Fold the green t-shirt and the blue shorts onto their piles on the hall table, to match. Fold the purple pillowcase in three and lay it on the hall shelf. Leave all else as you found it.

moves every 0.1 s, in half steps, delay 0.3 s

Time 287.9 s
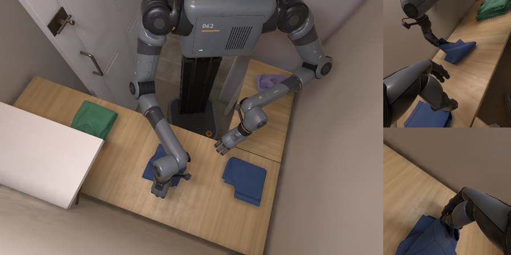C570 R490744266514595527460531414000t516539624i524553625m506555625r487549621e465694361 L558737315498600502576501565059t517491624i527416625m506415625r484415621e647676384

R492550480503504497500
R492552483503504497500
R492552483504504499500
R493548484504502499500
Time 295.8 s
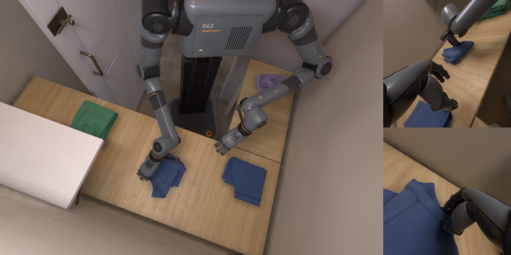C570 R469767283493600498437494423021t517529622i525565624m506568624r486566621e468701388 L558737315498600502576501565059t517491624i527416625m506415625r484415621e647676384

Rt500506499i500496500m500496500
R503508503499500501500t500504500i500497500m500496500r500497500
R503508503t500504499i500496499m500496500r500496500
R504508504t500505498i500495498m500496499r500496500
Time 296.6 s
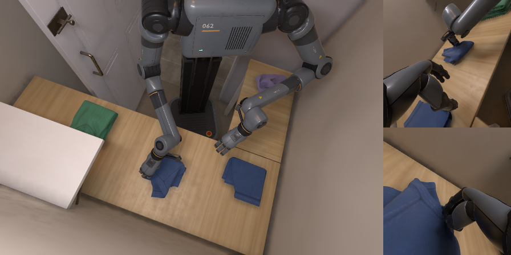C570 R471767285492600497437492423000t518546618i524555622m506558623r486558621e469701390 L558737315498600502576501565059t517491624i527416625m506415625r484415621e647676384

R503508503
R503508503t501507498i499493498m500497500
R503508503i499492497r500498500
Rt502508497m500497499
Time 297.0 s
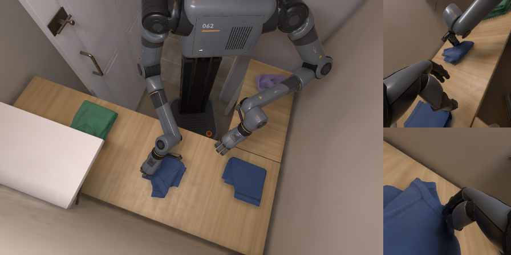C570 R471767285491600496437491423000t517546619i524555623m506557623r487555621e469701391 L558737315498600502576501565059t517491624i527416625m506415625r484415621e647676384

Ri499491497m500497499r500498500
Rt502509497
Rm500497499
Ri499491497m500496499r500499499
Rt502510496i499490496r500498499
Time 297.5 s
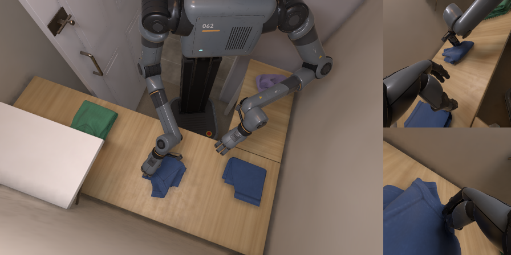C570 R472767286491600496437491423000t517546620i524555623m506555623r487553621e469701391 L558737315498600502576501565059t517491624i527416625m506415625r484415621e647676384

hold
Rm500496498
Ri499490496r500499500
R500504500
R500496500500498500500
R499488499501498499500m500496498
R499482499503496497500
R499478499503496497500
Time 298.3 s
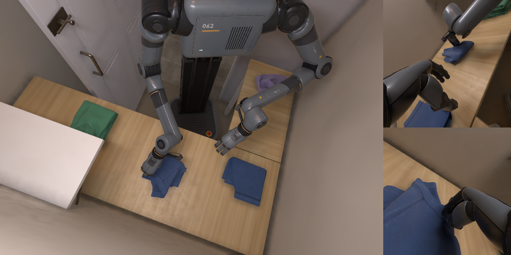C570 R472766286491600496437491423000t517546620i524554624m506554623r487551621e469701391 L558737315498600502576501565059t517491624i527416625m506415625r484415621e647676384

R500476497503494497500
R502476496503494497500e484496498
R502478496504494499500i499489496
R504478493504490499500t502510496
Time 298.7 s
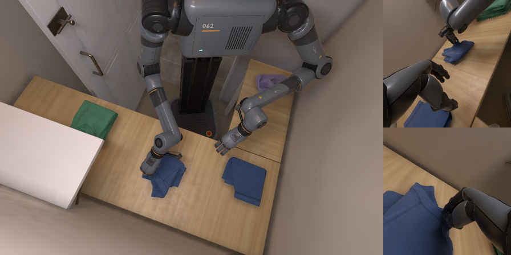C570 R472759285494600498440494420000t517546620i524554624m506552623r487551621e468701392 L558737315498600502576501565059t517491624i527416625m506415625r484415621e647676384

R507476490503488497500t500495504i500497501m500499502r500497500
R513474485503486497500t500495503r500501500
R518472481506484497500i500498499m500501501
R520472478506482497500t501508497i499491497m500497499
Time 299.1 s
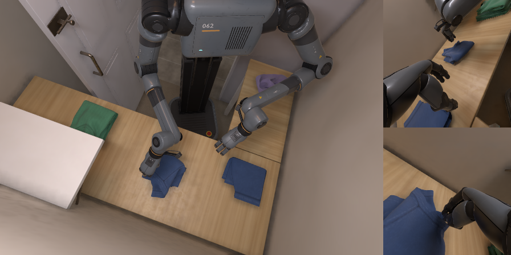C570 R472754284495600500445497417000t517546620i524554624m506553623r487550621e465700392 L558737315498600502576501565059t517491624i527416625m506415625r484415621e647675384

R522474477504480499500t502517493i499488495m500495497
R520478478504482499500t503520492i499486494m500494497
R516482482503484497500t503518492
R510490488501488499500
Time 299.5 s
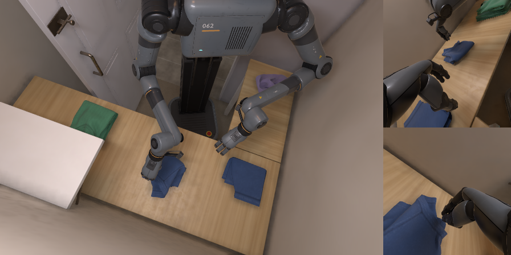C570 R476746280496600503456501410000t516543623i524553625m506552624r487551621e463699388 L558737315498600502576501565059t517491624i527416625m506415625r484415621e647676384

R506496492500492500500i499487495
R504502496
hold
hold
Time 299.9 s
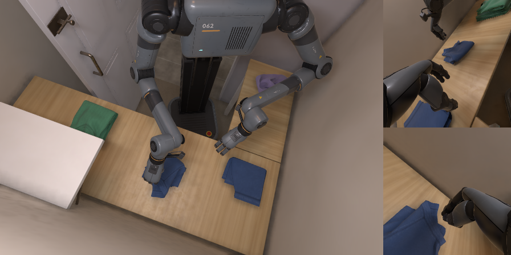C570 R480741276497600504466503406000t516545622i524552625m506551624r487552621e462699383 L558737315498600502576501565059t517491624i527416625m506415625r484415621e647676384

Ri499487494
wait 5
R497508503500498500500t503515494i499488495
R496510504500494500500t504517493i499487495
R493512507500488500500t503511495i499491496m500497498r500501500
R491516511500484497500t502501499i500498498m500501500r500503500
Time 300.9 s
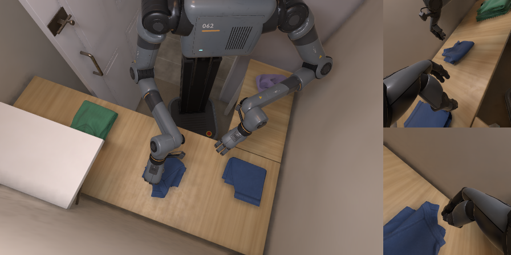C570 R480741276497600504467503406000t516545622i524552625m506551624r487552621e462699383 L558737315498600502576501565059t517491624i527416625m506415625r484415621e647676384

R487518515500480497500t501491501i501506499m500507500r499507500
R485518517499476499500t501494502i500503500m500504501r500503500
R482522519499472499500t500490501i501507500m500508500r499507500
R482524519499470499500t500495500i500504500m500503500r500503500
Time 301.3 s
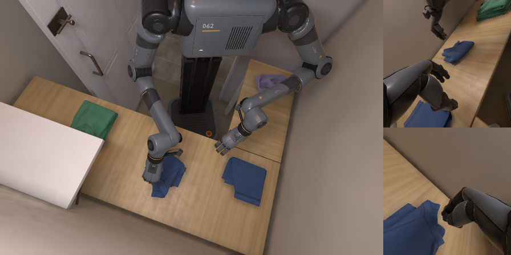C570 R478742277497600504474503403000t516544622i524553625m506552624r487553621e459698385 L558737315498600502576501565059t517491624i527416625m506415625r484415621e647676384

R481524521500470497500t500492500i501507500m500507500r499507500
R481526521500468497500t500497500i500502500m500502500r500502500
R480526519500466497500t500493500i501507500m500507500r499507500
R478528521500466497500t500497500i500503500m500502500r500503500
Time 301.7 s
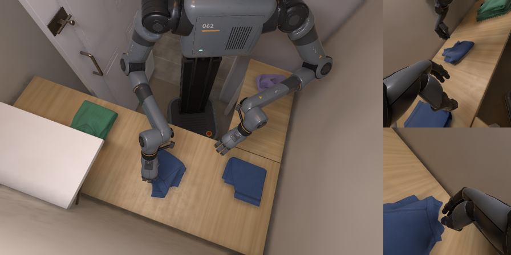C570 R474745282497600502498502400009t517534623i525560624m506560624r486560621e449694391 L558737315498600502576501565059t517491624i527416625m506415625r484415621e647676384

R480530519500468497500t500493500i501507500m500507500r499507500
R481532521500470497500t500497500i500502500m500503500r500502500e452462499
R484530518500472497500t500494500i501505500m500506500r500505500
R485530517500476497500t500497500i500502500m500502500r500502500
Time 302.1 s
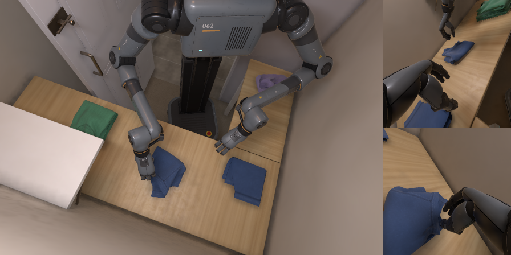C570 R471749286499600502521502402021t517528623i525565624m506565624r486566621e441689393 L558737315498600502576501565059t517491624i527416625m506415625r484415621e647675384

R487530515500478497500t500495500i500505500m500504500r500505500
R490528512501482499500t500497500i500503500r500503500
R491526508500488500500t500497500i500503500m500503500r500503500
R494528505500494500500
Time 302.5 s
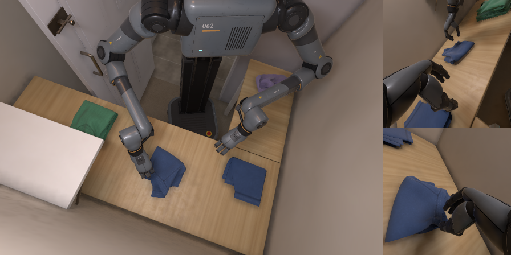C570 R467754290500600502541502409031t517523623i526570624m506571624r485571621e432681392 L558737315498600502576501565059t517491624i527416625m506415625r484415621e647676384

R497528503
R501530501500498500500
R503532500
R501532499
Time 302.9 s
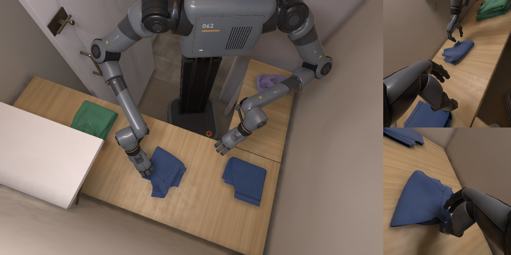C570 R465758292500600502550501414038t516520623i526574624m506574624r485574621e429678391 L558737315498600502576501565059t517491624i527416625m506415625r484415621e647676384

R500530500
R499528501
R499524501
R499518499t500502500i500498500m500498500r500498500
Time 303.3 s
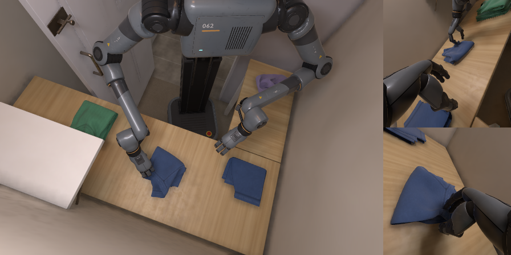C570 R465764292500600502551501414038t516519623i526574624m506574624r485574621e431680389 L558737315498600502576501565059t517491624i527416625m506415625r484415621e647676384

R500512497t501504500i500499500m500499500r500495500
R503510497t501509499i500496500m500498500
R503510497t500503500m500497500r500498500
R502508496t500505499m500498500r500497500
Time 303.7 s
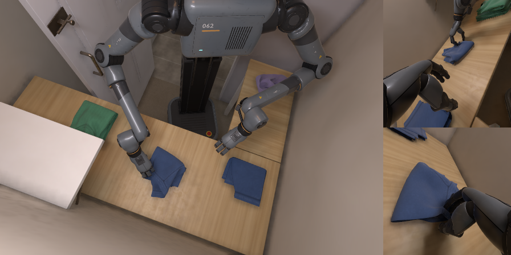C570 R465767292500600502551501414038t516520623i526574624m506574624r485574621e431681388 L558737315498600502576501565059t517491624i527416625m506415625r484415621e647676384

R502508496t500499500r500498500
R503508497t500502500i500496500m500496500r500496500
R503508497501500501500t500501501
R503508497t500502501i500497501m500496501r500496500
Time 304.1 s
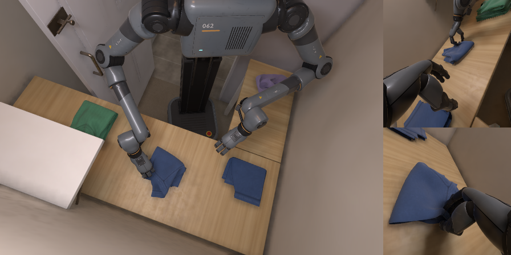C570 R465767291500600502551501414028t517526623i526570624m506571624r485569621e432681388 L558737315498600502576501565059t517491624i527416625m506415625r484415621e647676384

R502508496t500503500i500497500m500496500
R502508496t500504499m500499499r500496500
R503508494t501511497i500494498m500496499r500496500
R503508494t500503500i500496500m500496500
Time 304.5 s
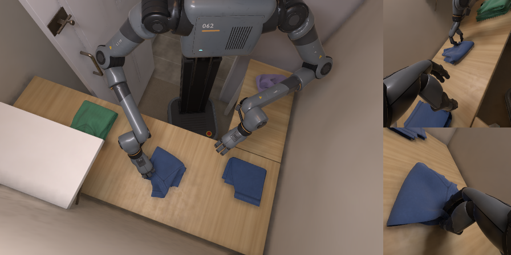C570 R466767290500600502551502414023t517527624i525566625m506567625r486565621e432682387 L558737315498600502576501565059t517491624i527416625m506415625r484415621e647676384

R502508496r500498500
R503506497503500500500t499499502i500498501m500496501r500497500
R504506496t499502501i500497501m500496501
R503506494t500504500i500496500m500495500r500495500
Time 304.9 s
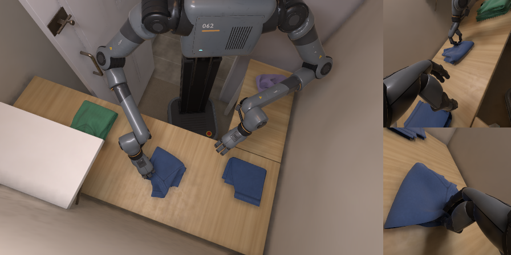C570 R467767289500600502551502414011t518535622i525561624m506563624r486561621e433682386 L558737315498600502576501565059t517491624i527416625m506415625r484415621e647676384

R502508496t500506500i499494500m500494500r500495500
R502508496t500506500i499494500m500494500r500495500
Rt500505500i499494500m500494500r500495500
Rt500507500i499493499m500493499r500495500
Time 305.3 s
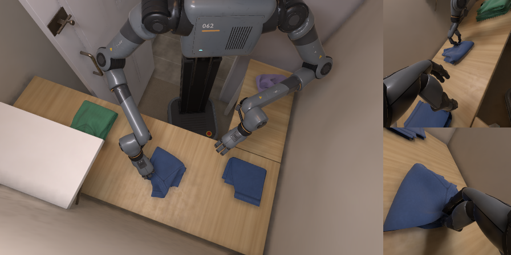C570 R467767288499600503551503414007t517534624i524558625m506558625r487557621e433682385 L558737315498600502576501565059t517491624i527416625m506415625r484415621e647676384

Rt501509498m500496498r500495500
Rt502520493i499488495m500492496
Rt503528488i499483493m500489495
Rt503529488i499482493m500489495
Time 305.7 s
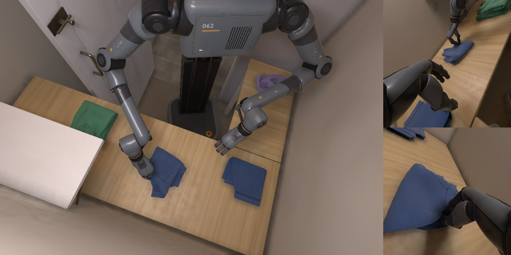C570 R467767288499600503551503414000t516536625i524553626m506553626r487551621e433682384 L558737315498600502576501565059t517491624i527416625m506415625r484415621e647676384

hold
hold
hold
R501506499
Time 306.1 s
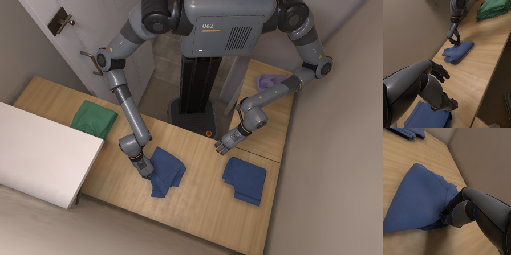C570 R467767288499600503551503414000t517538625i524552625m506553626r487547621e433682384 L558737315498600502576501565059t517491624i527416625m506415625r484415621e647676384

R501502499500498500500
R503494497
R504486496500496500500
R503482494500494500500
R503482494500494500500
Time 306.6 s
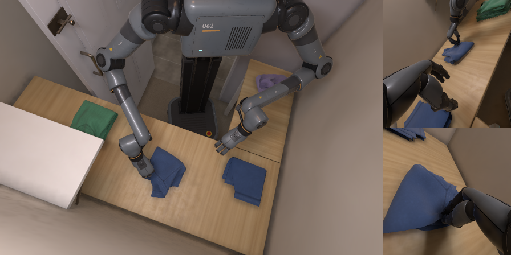C570 R467766287499600503552503414000t516538625i524552625m506553626r487547621e433682384 L558737315498600502576501565059t517491624i527416625m506415625r484415621e647676384

R504482496500496500500
R503484497500496500500
R501490499
R501496499500498500500
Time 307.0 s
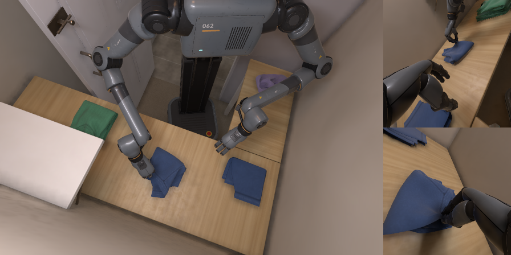C570 R469760286499600503555503417000t516538625i524552625m506553626r487547621e430679383 L558737315498600502576501565059t517491624i527416625m506415625r484415621e647676384

hold
hold
hold
R504504496500498500500
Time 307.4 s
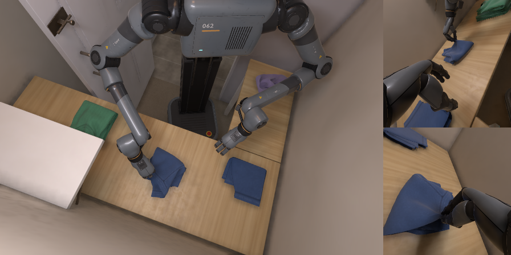C570 R469757286499600503556503418000t516538625i524552625m506553626r487547621e429678383 L558737315498600502576501565059t517491624i527416625m506415625r484415621e647676384

R510498493499494501500
R517490489499490501500
R523484484497488500500
R529478478496486501500
R532476478496484501500
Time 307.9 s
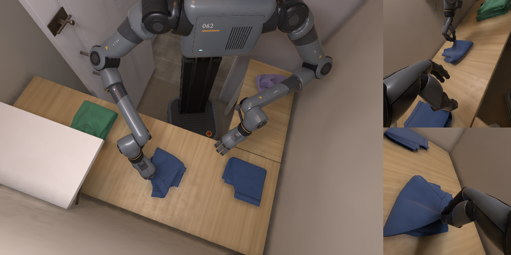C570 R470756285498600503559503419000t516538625i524551625m506553626r487547621e429677382 L558737315498600502576501565059t517491624i527416625m506415625r484415621e647676384

R535474476496482501500
R535474476496482501500
R530478477496484501500
R526482481496486501500
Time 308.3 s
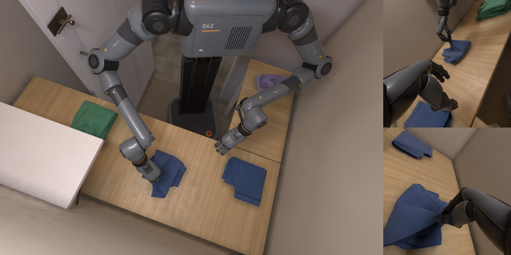C570 R477749280498600499568501427000t516538625i524551625m506552626r487547621e429676377 L558737315498600502576501565059t517491624i527416625m506415625r484415621e647676384

R520488486497490500500
R514494492499494499500
hold
R501506499500500500500
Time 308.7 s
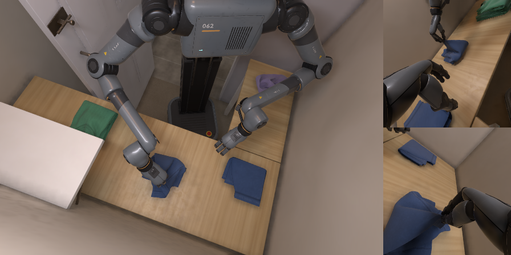C570 R484742275497600496576500436000t516538625i524551625m506552626r487547621e429674370 L558737315498600502576501565059t517491624i527416625m506415625r484415621e647676384

R500508500
hold
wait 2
R503504497499498499500
R504500493499494499500
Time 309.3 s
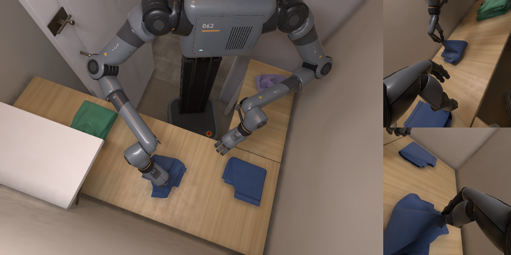C570 R485742274497600495577499436000t516538625i524551625m506552626r487547621e430674369 L558737315498600502576501565059t517491624i527416625m506415625r484415621e647676384

R507496487499490496500
R510492485497488494500
R513490482496488493500
R512490481497486491500
R509494480496486490500
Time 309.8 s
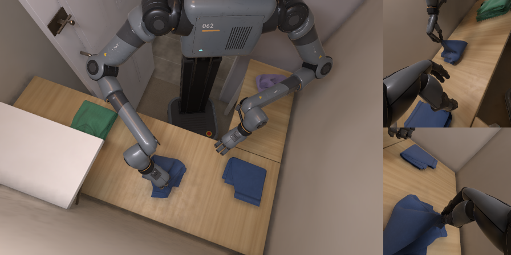C570 R486740273499600494580498440000t516538625i524551625m506552626r487547621e430673367 L558737315498600502576501565059t517491624i527416625m506415625r484415621e647676384

R506500483496488490500
R503504489
hold
hold
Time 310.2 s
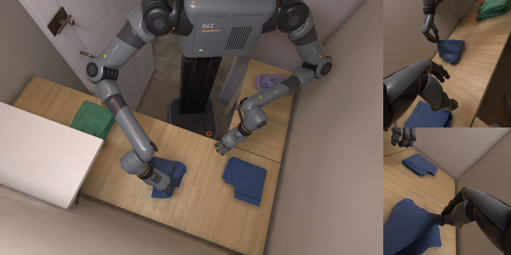C570 R489736268507599491586490449000t516538625i524551625m506552626r487547621e431672362 L558737315498600502576501565059t517491624i527416625m506415625r484415621e647676384

hold
R497514497496498498500
R493520493493496496500
R488530490490494493500
R483538488488492490500
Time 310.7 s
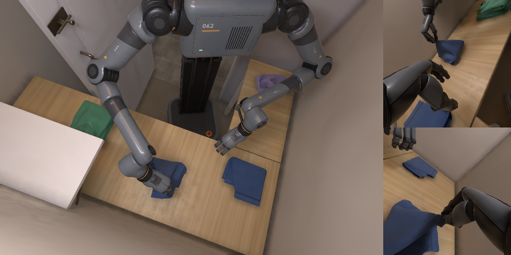C570 R489736267509599491586488451000t516538625i524551625m506552626r487547621e431672362 L558737315498600502576501565059t517491624i527416625m506415625r484415621e647676384

R481540488488492490500
R479538487489494491500
R481540488490496493500
R482540490492496494500
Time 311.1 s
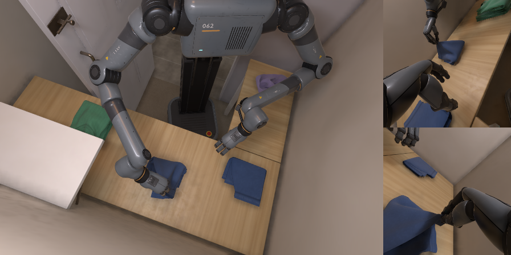C570 R486741264515597483588479457000t516538625i524551625m506552626r487547621e434675362 L558737315498600502576501565059t517491624i527416625m506415625r484415621e647676384

R479538489490496495500
R478538491492496497500
R479538492493498496500
R480536494494498497500
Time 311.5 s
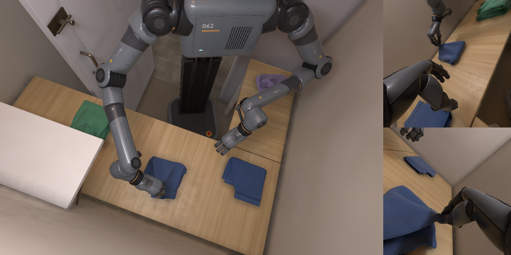C570 R483748262521595478588472461000t516538625i524551625m506552626r487547621e438678361 L558737315498600502576501565059t517491624i527416625m506415625r484415621e647676384

R483536497496498498500
R484534498496498498500
R487534498496498498500
R484534498497498497500
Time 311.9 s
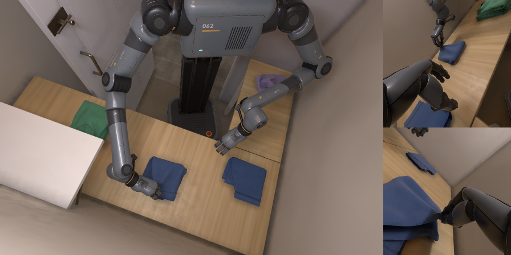C570 R478755260525593472588466466000t516538625i524551625m506553626r487547621e443681358 L558737315498600502576501565059t517491624i527416625m506415625r484415621e647676384

R487534498497498497500
R490530498
R493524498499498499500
R494518500
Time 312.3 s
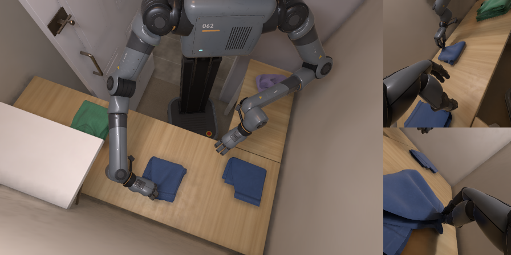C570 R475760259527592471588464468000t516538625i524551625m506553626r487547621e447682355 L558737315498600502576501565059t517491624i527416625m506415625r484415621e647676384

R499512499
hold
hold
hold
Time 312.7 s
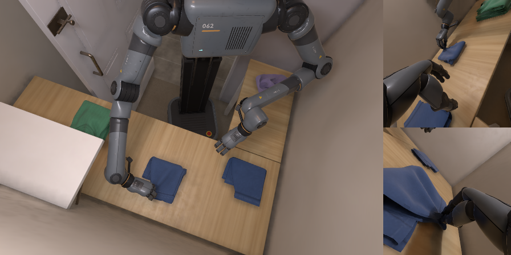C570 R473764259529591470587462469000t516538625i524551625m506553626r487547621e451681350 L558737315498600502576501565059t517491624i527416625m506415625r484415621e647676384

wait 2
R499508501t504528488i499484493
R496506501500500503500t503521493i499489496m500493496r500502500
R496506501500500506500t501505497i500503500m500502498r499508500
R496506501500500506500t501503499m500500498r500505500
R494504503501502507500t501497499i501507499m500505499r499508500
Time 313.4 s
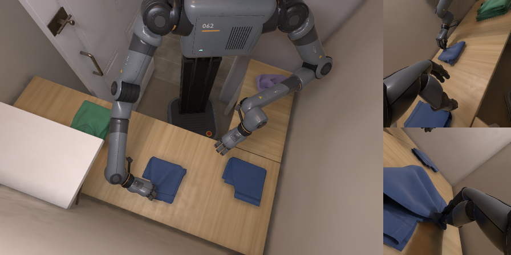C570 R473764259528591470587463469000t516538625i524551625m506553626r487547621e451681350 L558737315498600502576501565059t517491624i527416625m506415625r484415621e647676384

R491502503503502509500t501501499i500505499m500502499r500502500
R493504504503500509500t501495499i501509497m500507500r499506500
R494502503500500508500t500498500i501505498m500502500r500502500
R494498503501502510500t500493500i501506500m500506500r499507500
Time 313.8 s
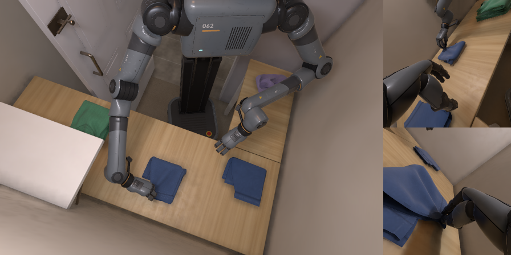C570 R472764259524592470589467468001t516537624i524555626m506555625r487554621e449682353 L558737315498600502576501565059t517491624i527416625m506415625r484415621e647676384

R496494504502504511500t500496500i500502501
R497486506502506514500t500491500i501507501m500509500r499510500e464486523
R498482507502508514500t500497500i500502501m500503500r500504500
R498482507502510511500t500493500i501506500m500506500r499507500
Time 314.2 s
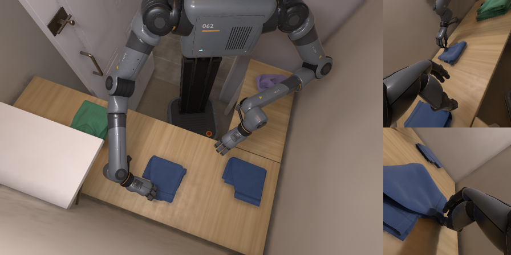C570 R470762260517594471591474467011t517534624i525562623m506560625r486559621e445681356 L558737315498600502576501565059t517491624i527416625m506415625r484415621e647676384

R498486510503510509500t500497500i500502500m500502500r500502500
R500488511501512504500t500492500i501507500m500507500r499507500 L496508498
R501492516500514500500t500498500i500502500m500502500r500501500 L492510494500498500500
R502492520500518497500t500494500i501506500m500506500r499506500 L486512491500496500500
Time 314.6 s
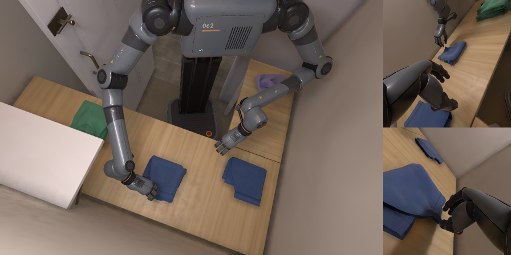C570 R469757261506596473591484461024t517527623i525567625m506567624r486568621e437678361 L558737315498600502576501565059t517491624i527416625m506415625r484415621e647675384

R504494524502520496500t500498500i500502500m500502500r500502500 L479514489499496501500t500501500i500499500r500499500
R505496528503522497500t500493500i501506500m500506500r499506500 L474516486499496501500
R506496533504524496500t500498500i500502500m500502500r500502500 L468516483500494503500i500499500m500499500r500499500
R509496536503526494500t500495500i500505500m500505500r500505500 L465518478499492501500
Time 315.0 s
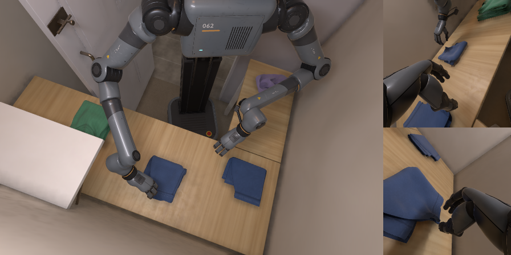C570 R469753265501596473586485451035t517521623i526573625m506573624r485573621e432676368 L556738314498600502575501566059t517491624i527416625m506415625r484415621e645677383

R509496536503528494500t500498500i500502500m500502500r500502500 L463520475499492501500t500501500i500499500r500499500
R509498536503528494500t500496500i500504500m500504500r500504500 L456520473499492501500
R506500533503528494500t500498500i500502500m500502500r500502500 L454520472497492503500t500501500i500499500m500499500r500499500
R505504531503528494500t500497500i500503500m500503500r500503500 L451520472497490503500
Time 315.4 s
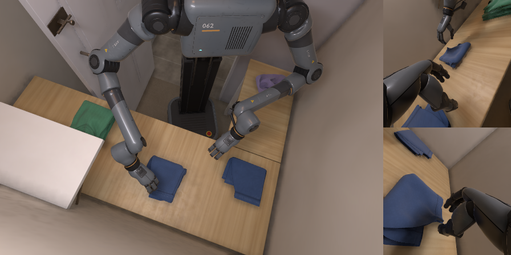C570 R471750273500597476573484434047t517515624i526578625m506579625r485579621e430678381 L548740309496600501572502570061t517492624i527415625m506414625r484414621e637684380

R506506530503526494500 L451520472497490503500t500501500i500499500r500499500
R506508530504524493500t500497500i500502500m500503500r500502500 L451520472497490503500
R506510533504526493500i500502500r500502500 L453520470497490503500t500501500m500499500e451516480
R506512536507526493500t500497500i500502500m500502500r500502500 L454520469497490503500
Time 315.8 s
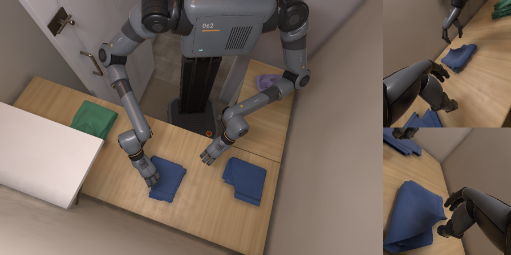C570 R472748280499598478557483419053t517512624i527582625m506582625r484582621e437686394 L537743303495600500567504574062t517492624i527414625m506413625r484414621e625689376

R509512536509528492500i500502500m500502500r500502500 L456520470497492503500t500501500i500499500r500499500
R509510536507528490500t500498500i500502500m500502500r500502500 L456520473499492501500
R506510536507528490500t500498500i500502500m500502500r500502500 L460520475499492501500
R503512535507526490500t500498500i500502500m500502500r500502500 L462520478497492503500
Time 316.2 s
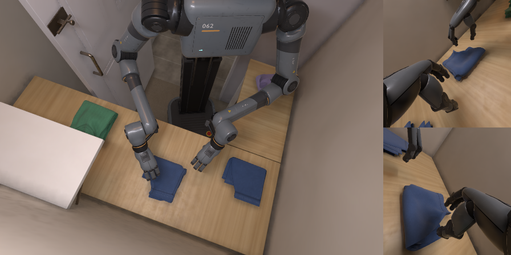C570 R473749287501598482541483410058t517510624i527584625m506584625r484584621e444690402 L528745297493600498562506579063t517493624i527413625m506413625r484413621e617692373

R503512533505524490500t500498500i500502500m500502500r500502500 L468518481497492503500t500501500
R503512527505522490500 L474514484
R505512523504518493500t500498500i500501500r500501500 L476512487497496500500
R505510517503512494500i500501500r500501500 L483512491
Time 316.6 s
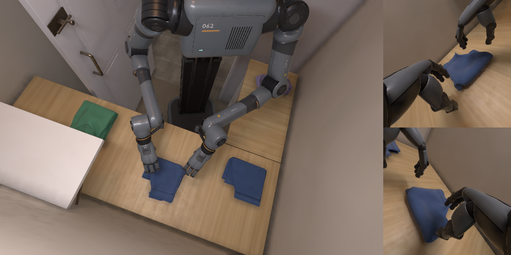C570 R474749296506599487517487402063t516507624i527586625m506587625r484586621e458694414 L518749291492600497556508582064t517494624i527413625m506413625r484412621e604694369

R504510510502508496500 L492512494
hold
R501508501
L500508500
